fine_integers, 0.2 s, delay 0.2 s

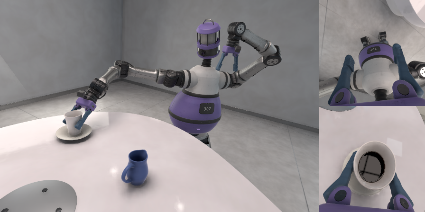R 410 -823 63, 56 -52 -64, -67 -74 0, 61. L 308 -23 322, 0 0 -100, 0 -100 0, 100. Camera 1185 -673 469, -88 28 -37, 26 96 10
41037,-82349,6271,24250,-9363,11265,6051,30755,-2277,32222,31408,16,-2,10000

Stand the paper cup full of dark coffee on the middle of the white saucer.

41021,-82298,5651,24258,-9310,11254,6000,30743,-2246,32227,31405,21,0,10000
